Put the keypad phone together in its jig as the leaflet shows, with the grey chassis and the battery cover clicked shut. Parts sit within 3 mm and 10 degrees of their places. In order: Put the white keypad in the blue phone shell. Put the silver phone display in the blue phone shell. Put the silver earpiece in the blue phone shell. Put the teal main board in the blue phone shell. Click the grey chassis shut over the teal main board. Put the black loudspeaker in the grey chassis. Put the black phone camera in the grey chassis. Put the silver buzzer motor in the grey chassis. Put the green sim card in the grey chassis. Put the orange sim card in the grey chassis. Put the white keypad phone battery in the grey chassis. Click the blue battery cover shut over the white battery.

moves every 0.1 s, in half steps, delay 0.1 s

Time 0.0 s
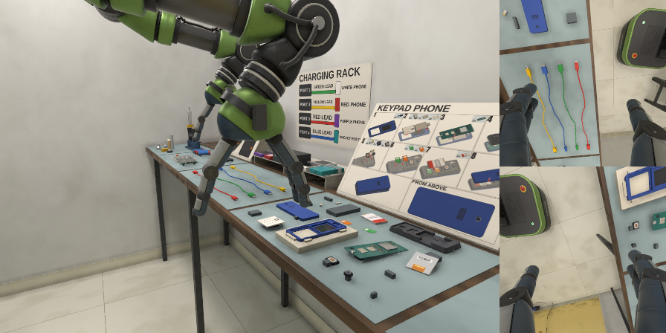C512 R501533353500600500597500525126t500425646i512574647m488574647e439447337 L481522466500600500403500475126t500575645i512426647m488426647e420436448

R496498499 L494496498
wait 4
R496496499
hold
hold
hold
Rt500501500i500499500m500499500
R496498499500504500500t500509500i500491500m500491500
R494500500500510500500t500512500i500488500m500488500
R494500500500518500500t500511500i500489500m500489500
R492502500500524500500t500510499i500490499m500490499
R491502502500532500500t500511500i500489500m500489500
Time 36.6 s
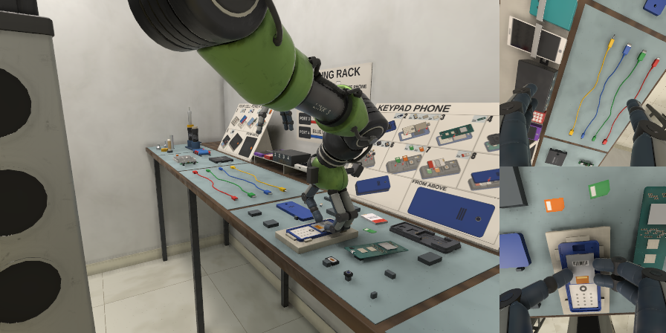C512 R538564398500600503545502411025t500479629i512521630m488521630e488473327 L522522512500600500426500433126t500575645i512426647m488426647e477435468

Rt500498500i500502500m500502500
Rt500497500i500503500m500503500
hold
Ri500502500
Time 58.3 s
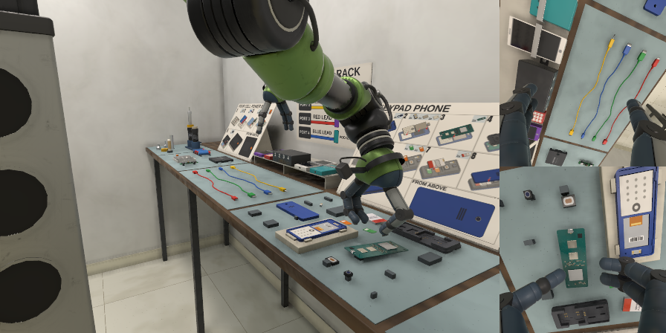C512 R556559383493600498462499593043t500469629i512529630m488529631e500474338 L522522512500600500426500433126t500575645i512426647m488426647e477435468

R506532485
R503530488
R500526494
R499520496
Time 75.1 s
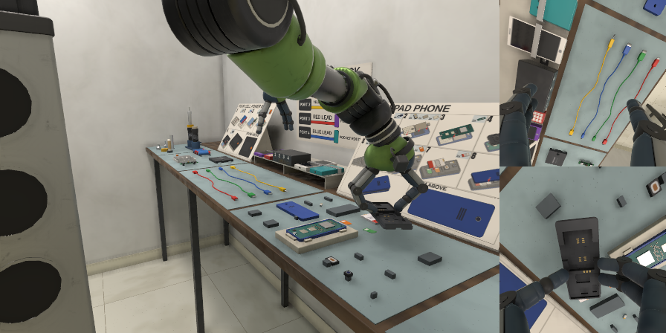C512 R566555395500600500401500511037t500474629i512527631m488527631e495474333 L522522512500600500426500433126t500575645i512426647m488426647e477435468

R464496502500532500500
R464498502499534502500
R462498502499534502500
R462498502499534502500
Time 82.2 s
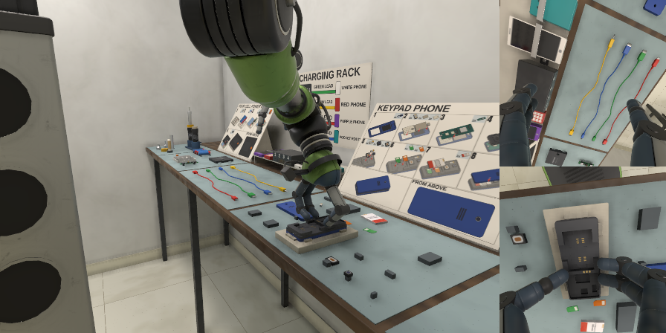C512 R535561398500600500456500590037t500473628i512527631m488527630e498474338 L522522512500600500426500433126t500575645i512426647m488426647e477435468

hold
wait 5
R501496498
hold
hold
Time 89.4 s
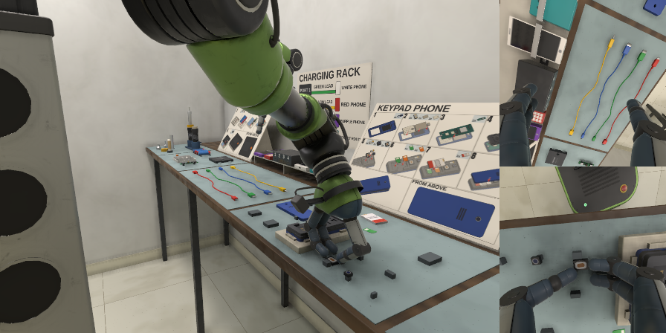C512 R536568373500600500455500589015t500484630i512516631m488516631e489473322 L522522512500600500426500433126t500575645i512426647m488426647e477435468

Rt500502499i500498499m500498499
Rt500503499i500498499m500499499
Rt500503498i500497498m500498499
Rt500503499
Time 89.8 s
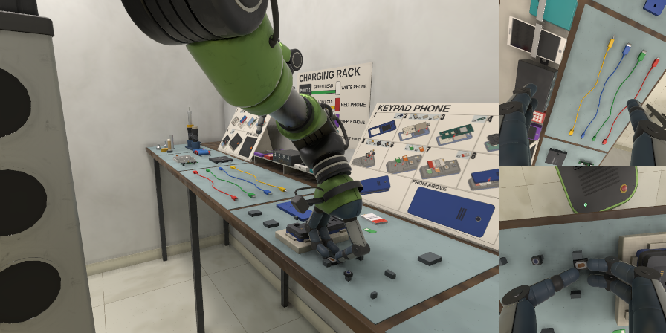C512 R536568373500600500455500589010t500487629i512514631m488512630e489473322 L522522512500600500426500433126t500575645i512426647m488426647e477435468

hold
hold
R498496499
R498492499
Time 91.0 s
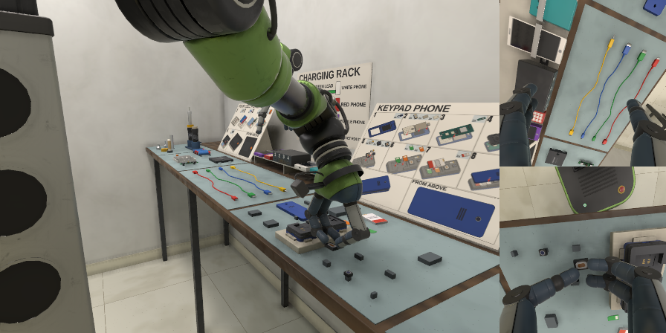C512 R536561374500600500455500589008t500487629i512514631m488511630e488472320 L522522512500600500426500433126t500575645i512426647m488426647e477435468

R501474519
R503478520500502500500
R502480521
R502484523
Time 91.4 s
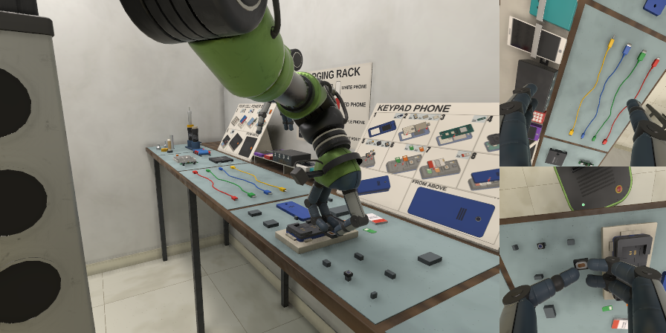C512 R537557376500600500456500590008t500487629i512514631m488511630e489473321 L522522512500600500426500433126t500575645i512426647m488426647e477435468

R500486527500502500500
R502490528
R504492530500502500500
R504494530499502502500
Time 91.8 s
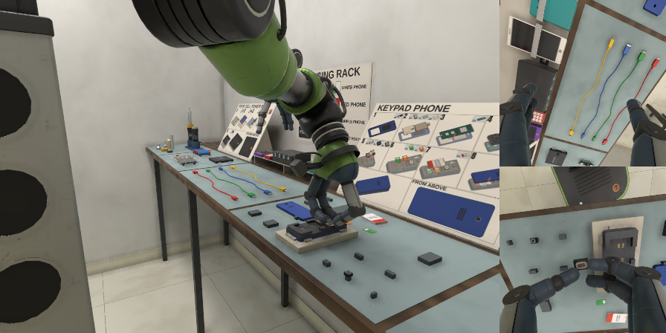C512 R537555381500600500457500590008t500487629i512514631m488511630e490473324 L522522512500600500426500433126t500575645i512426647m488426647e477435468

R503496532
R503498532500502500500
R504500530500502500500
R504502530500504500500
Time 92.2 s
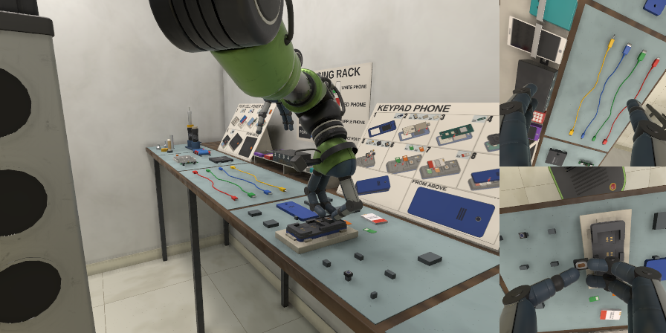C512 R538554387500600500458500591008t500487629i512514631m488511630e493474328 L522522512500600500426500433126t500575645i512426647m488426647e477435468

R502502530
R502502530
R502502528500502500500
R505504526
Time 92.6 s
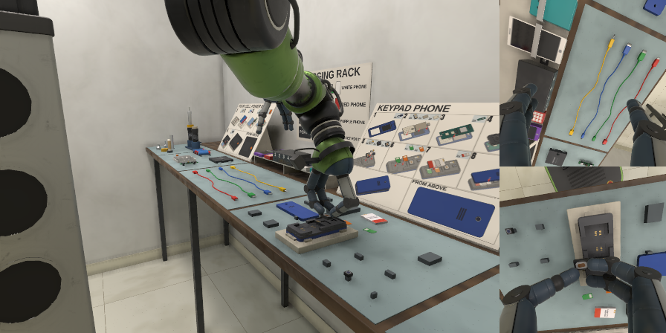C512 R539555392500600500459500591008t500487629i512514631m488511630e495474333 L522522512500600500426500433126t500575645i512426647m488426647e477435468

R505506526
R503510526502502501500
R503512526
R502514521500502500500
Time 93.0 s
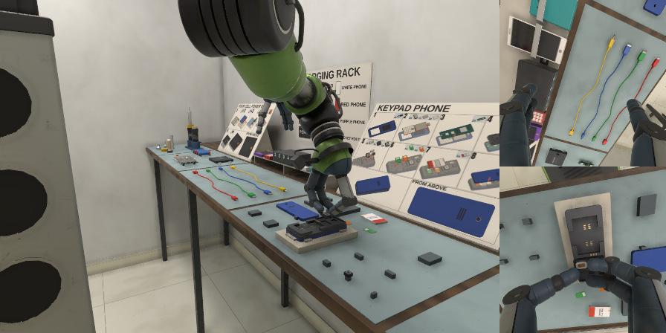C512 R539556397499600500460500592008t500487629i512514631m488511630e498474338 L522522512500600500426500433126t500575645i512426647m488426647e477435468

R501514517
R501514511
R500512506
R499508502
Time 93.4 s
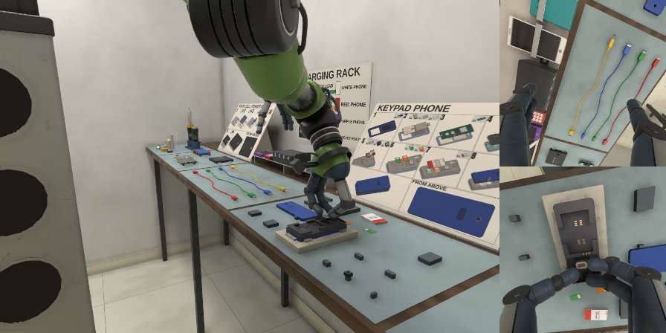C512 R540559400500600500461500592008t500487629i512514631m488511630e499473342 L522522512500600500426500433126t500575645i512426647m488426647e477435468

hold
R498502499
hold
hold
hold
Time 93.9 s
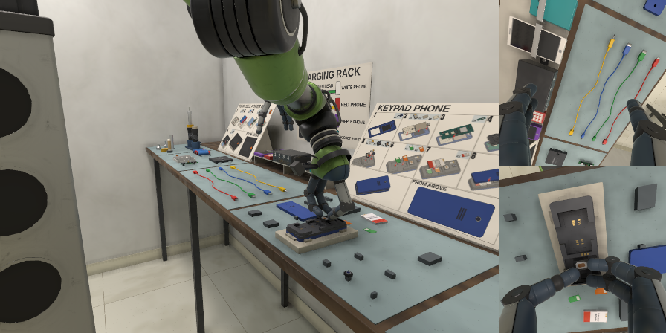C512 R540560400500600500461500592008t500487629i512514631m488511630e500473343 L522522512500600500426500433126t500575645i512426647m488426647e477435468

R499500498
R499502496500502500500
hold
R499504498
R499504498
R498506499
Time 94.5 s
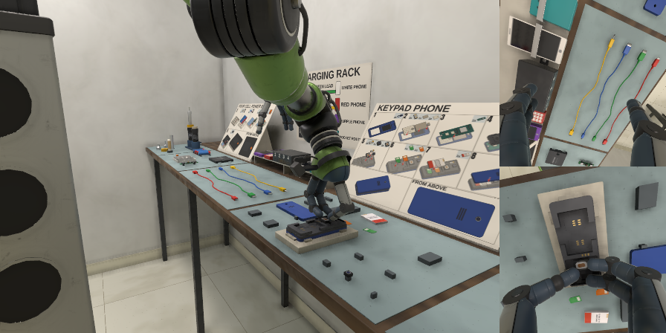C512 R540560400500600500462500592008t500487629i512514631m488511630e500473343 L522522512500600500426500433126t500575645i512426647m488426647e477435468

hold
R500502500
hold
R501500498
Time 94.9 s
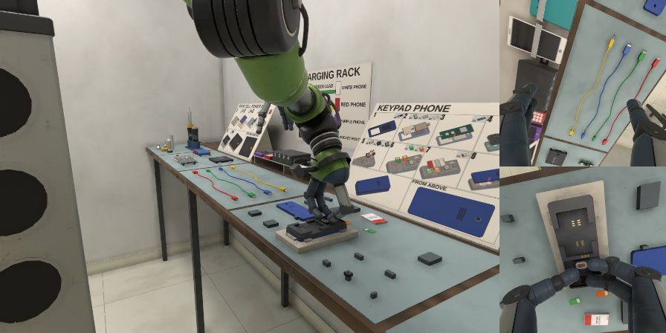C512 R540561400500600499462500592008t500487629i512514631m488511630e500473343 L522522512500600500426500433126t500575645i512426647m488426647e477435468

R501500498501502498500
hold
hold
hold
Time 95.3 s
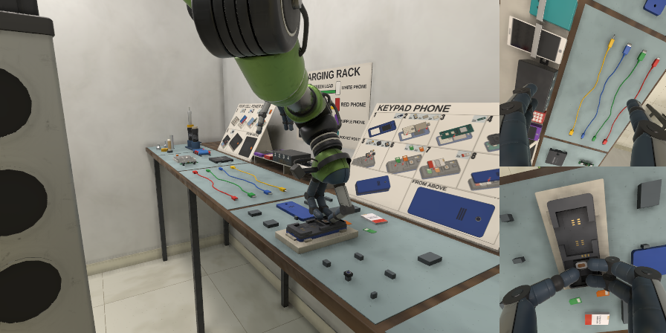C512 R540561400500600500462500593008t500487629i512514631m488511630e500473343 L522522512500600500426500433126t500575645i512426647m488426647e477435468

Ri500498499
Rt500501500i500499500
Rt500499500i500501500m500501500
Rt500497500i500502500m500503500
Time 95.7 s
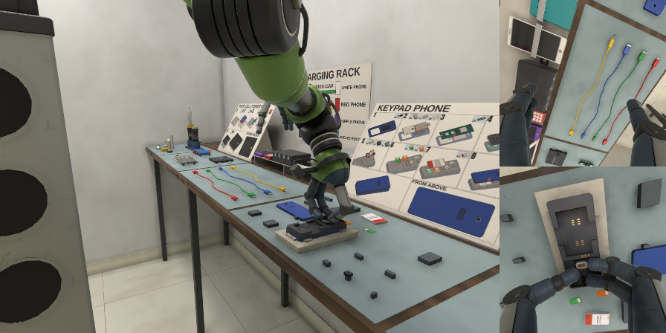C512 R540561400500600500463500593008t500487629i512515631m488511630e500473343 L522522512500600500426500433126t500575645i512426647m488426647e477435468

Ri500503500
Rt500497500i500501500m500503500
hold
hold
hold
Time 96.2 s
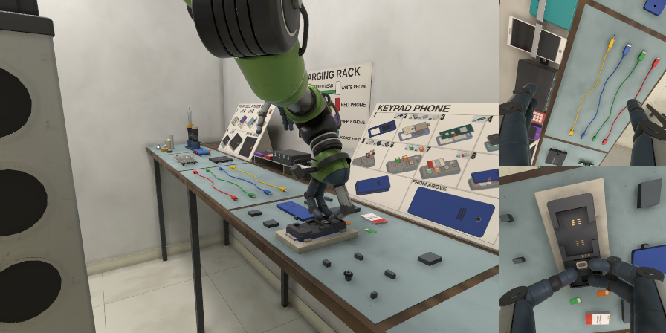C512 R540561400500600500463500593015t500484629i512516631m488514630e500473343 L522522512500600500426500433126t500575645i512426647m488426647e477435468

Rm500501500
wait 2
R499494498
R499488496
R499480489
R499474483m500500501
R496474470500502500500
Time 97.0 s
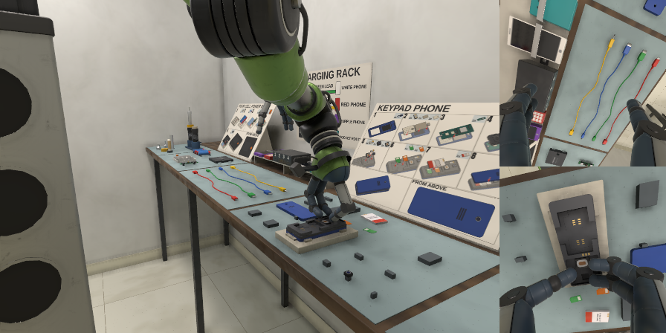C512 R540560400500600500463500593015t500484629i512516631m488515630e500473342 L522522512500600500426500433126t500575645i512426647m488426647e477435468

R497474462500504500500m500501501
R497480453
R498484449500504500500
R499488448500504500500
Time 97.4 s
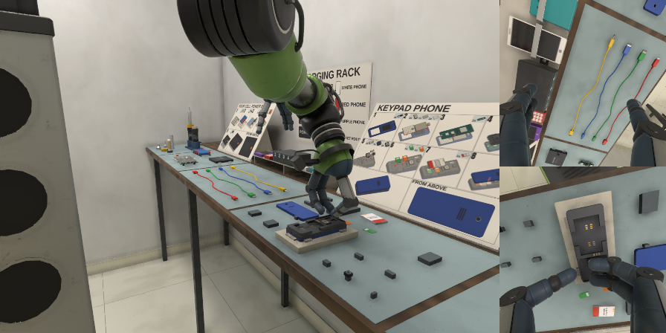C512 R540556394500600500464500593015t500484629i512516631m488516631e497474336 L522522512500600500426500433126t500575645i512426647m488426647e477435468

R499490448500506500500
R499492446
R497494445500504500500
R497496447500504500500
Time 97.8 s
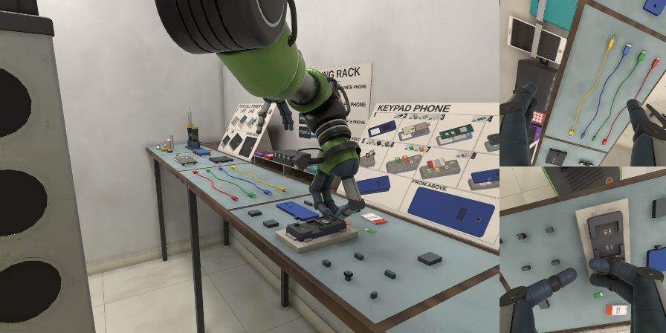C512 R540554386500600500467500594015t500484629i512516631m488516631e493474329 L522522512500600500426500433126t500575645i512426647m488426647e477435468

R497498447500506500500
R496500449
R496500449500506500500
R497504447
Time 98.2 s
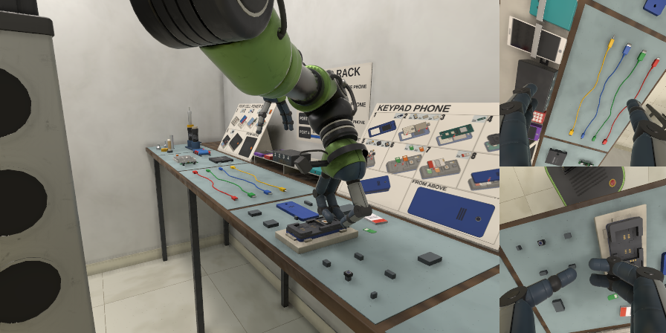C512 R539554377500600500469500595015t500484629i512516631m488516631e489473324 L522522512500600500426500433126t500575645i512426647m488426647e477435468

R499508448500504500500
R499514448500504500500
R498518449500504500500
R497522453500504500500
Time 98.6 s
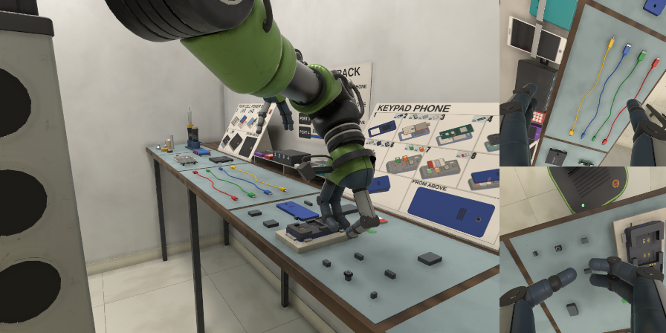C512 R539555370499600500471500596015t500484629i512516631m488516631e485472319 L522522512500600500426500433126t500575645i512426647m488426647e477435468

R498528458500504500500
R498534462
R498538470501504498500
R497536480
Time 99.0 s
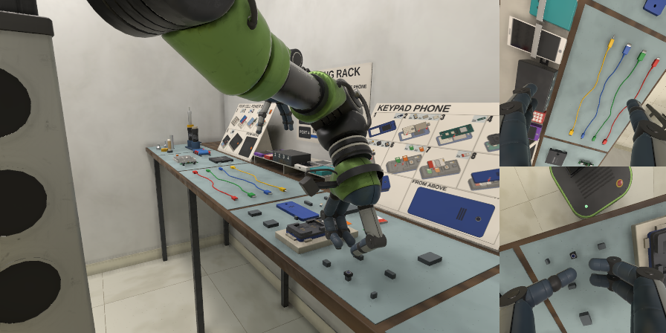C512 R539559361499600500474499596015t500484629i512516631m488516631e482471318 L522522512500600500426500433126t500575645i512426647m488426647e477435468

R497530489
R499522496
R499514498
R499508498
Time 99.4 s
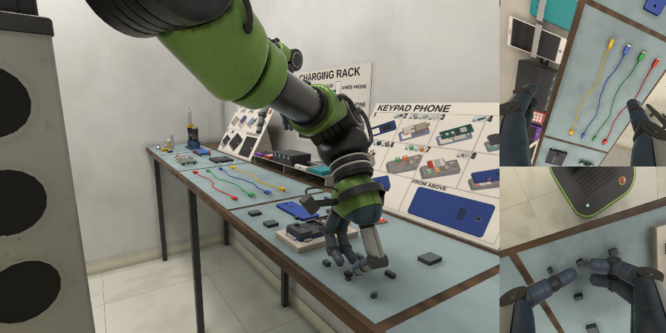C512 R539565359500600501475499597015t500484629i512516631m488516631e482471318 L522522512500600500426500433126t500575645i512426647m488426647e477435468

hold
hold
hold
Rt500505500i500494500m500495500
R497500497
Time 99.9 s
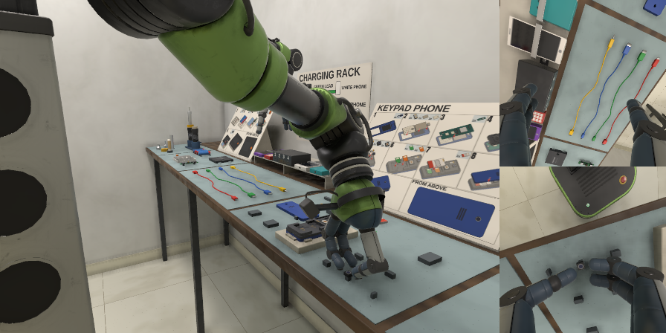C512 R539566359500600501475499597015t500484629i512516631m488516631e482472318 L522522512500600500426500433126t500575645i512426647m488426647e477435468

Rt500505500m500495500
Rt500505500i500494499m500495500
Rt500505500i500494499m500495500
Rt500505500m500495500
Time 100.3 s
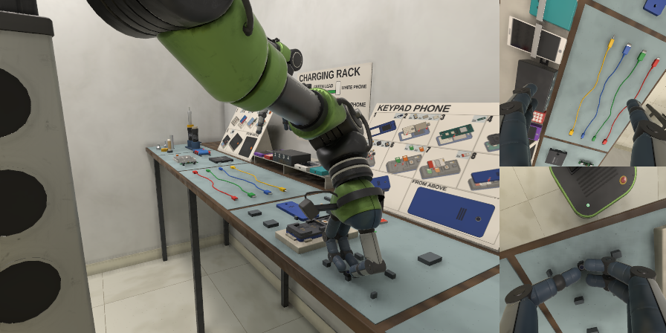C512 R539566359500600501475499597003t500490630i512509631m488510631e482471318 L522522512500600500426500433126t500575645i512426647m488426647e477435468

Rt500501500i500499500m500497500
Rt500502498i500497498m500499499
hold
Rt500504498i500495498m500499499
R498498499
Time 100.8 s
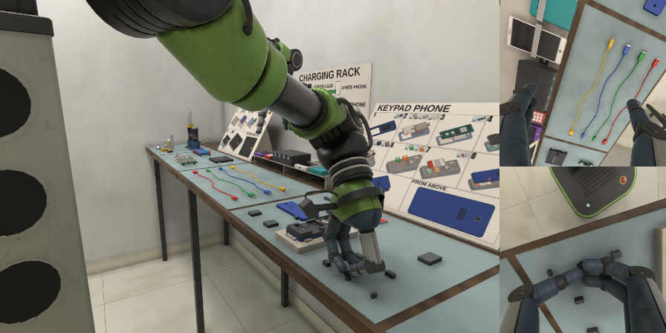C512 R539566359500600501475499597000t500491629i512509631m488506630e482471318 L522522512500600500426500433126t500575645i512426647m488426647e477435468

R500494500
R500492500
R498488499
R498484499
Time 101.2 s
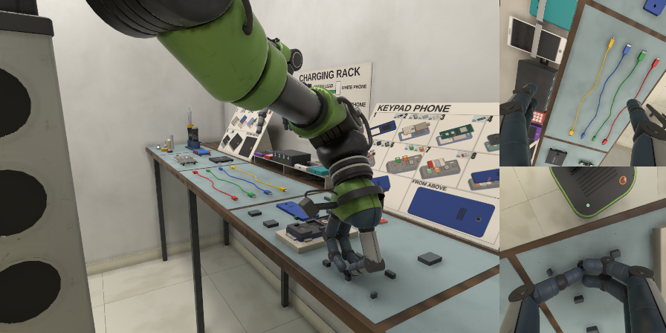C512 R539565359500600501475499597000t500492630i512509632m488506630e482471318 L522522512500600500426500433126t500575645i512426647m488426647e477435468

R498482499
R499480498
R499480498
R499482498
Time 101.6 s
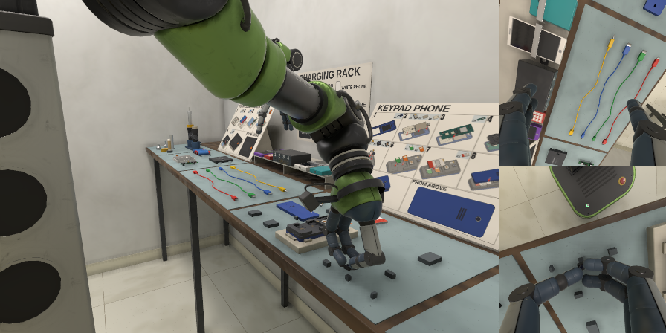C512 R539563359500600501475499597000t500492630i512509632m488506630e481471317 L522522512500600500426500433126t500575645i512426647m488426647e477435468

R498486499
R499490498
hold
hold
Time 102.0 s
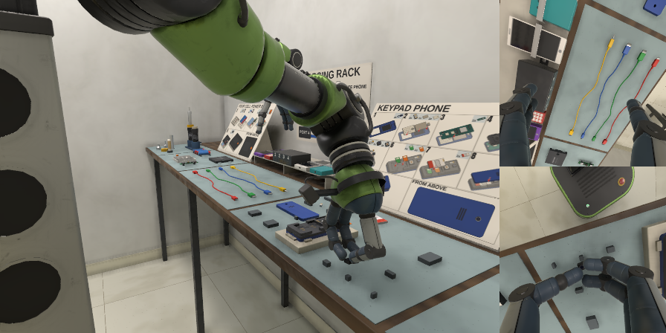C512 R539560359500600501475499597000t500492630i512509632m488506630e480471316 L522522512500600500426500433126t500575645i512426647m488426647e477435468

hold
R500494500
R499490504t500502499i500494496
R500488508
R500486515
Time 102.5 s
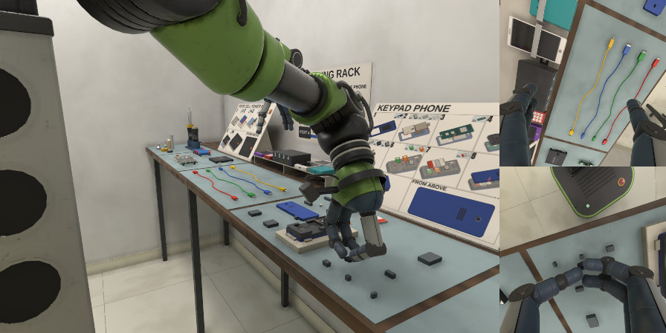C512 R539559359500600501475499597000t500492630i512509632m488506630e480471316 L522522512500600500426500433126t500575645i512426647m488426647e477435468

R502486523500502500500
R502486530
R503488534500504500500
R505490535
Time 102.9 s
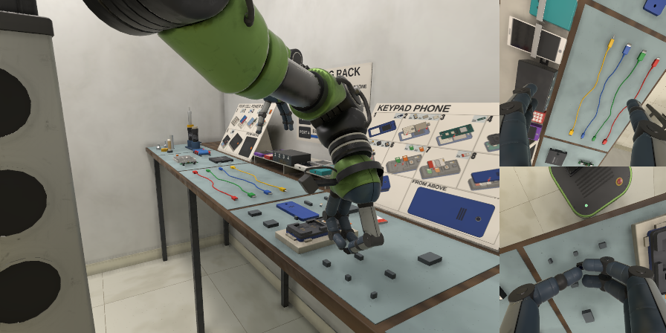C512 R539557362500600500475500597000t500491630i512508631m488506630e482471317 L522522512500600500426500433126t500575645i512426647m488426647e477435468

R504492537
R502494536499502502500
R503496538
R504496537500504500500
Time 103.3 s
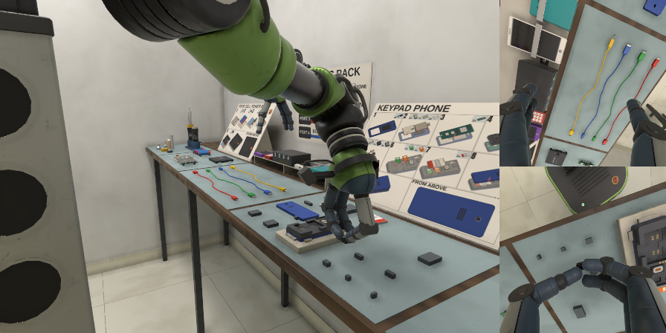C512 R540556368500600500477500597000t500491630i512508631m488506630e485472320 L522522512500600500426500433126t500575645i512426647m488426647e477435468

R504498537
R505498535500504500500
R505498535
R505500535502504501500
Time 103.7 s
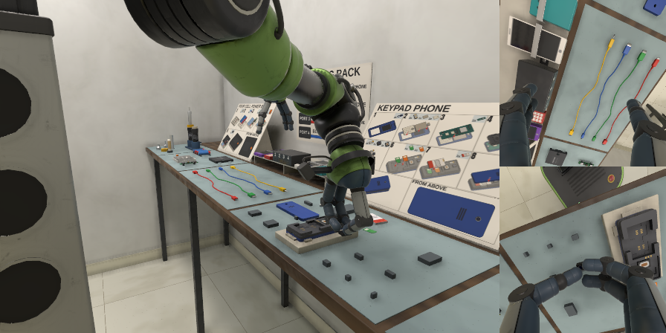C512 R541556374500600500479500598000t500491630i512508631m488506630e489473324 L522522512500600500426500433126t500575645i512426647m488426647e477435468

R504500537t500504498i500496498
R504500537
R504498537500502500500
R506498537
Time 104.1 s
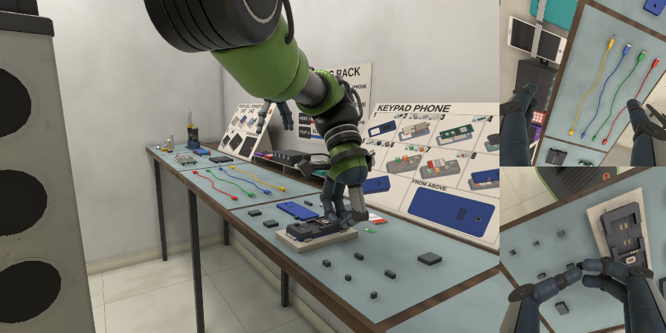C512 R542556381500600501480499598000t500491630i512508631m488506630e492474329 L522522512500600500426500433126t500575645i512426647m488426647e477435468

R506500537500504500500
R506502537
R504502537500504500500
R504502537
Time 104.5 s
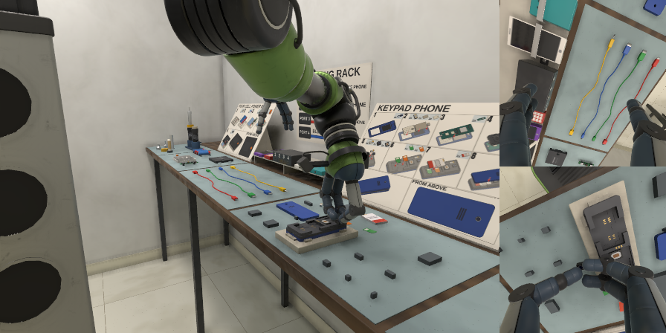C512 R543556387500600500482500598000t500491630i512508631m488506630e496474334 L522522512500600500426500433126t500575645i512426647m488426647e477435468

R502502536500504500500
R502502536
R502502536
R502504536500502500500
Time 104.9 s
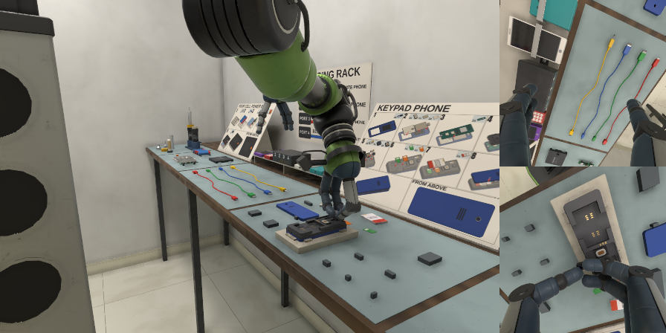C512 R543556393500600500484500599000t500491630i512508631m488506630e499474339 L522522512500600500426500433126t500575645i512426647m488426647e477435468

R505506535
R506510531502504501500
R505512524
R503512518
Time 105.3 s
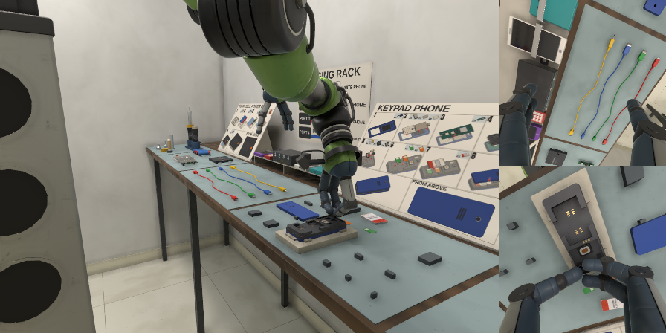C512 R544558399500600500485500599000t500491630i512508631m488506630e502473345 L522522512500600500426500433126t500575645i512426647m488426647e477435468

R501510511
R498508506500500500500
hold
R500502500
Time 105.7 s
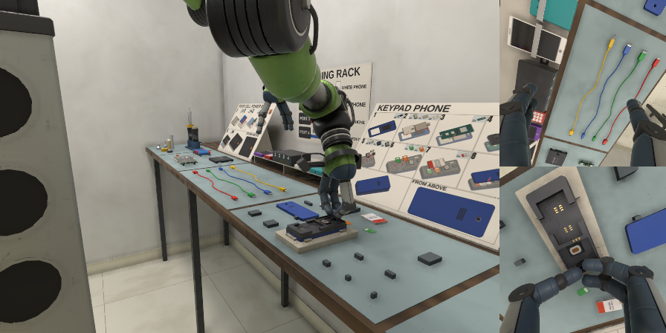C512 R545559402500600501486499599000t500491630i512508631m488506630e503472348 L522522512500600500426500433126t500575645i512426647m488426647e476435468

hold
hold
Rt500504497i500497499
hold
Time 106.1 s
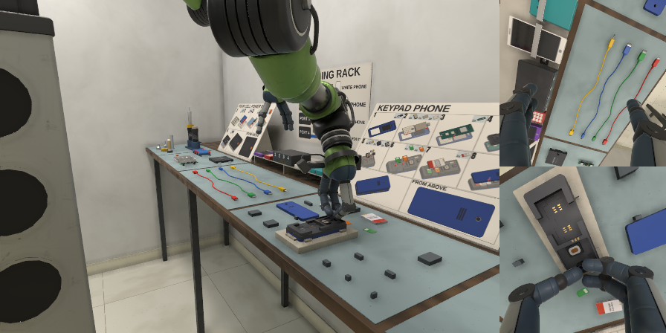C512 R545560402500600501486499599000t500491630i512508631m488506630e504472348 L522522512500600500426500433126t500575645i512426647m488426647e476435468

hold
R499500498501500498500
R499500498501500496500
R499502498502500494500
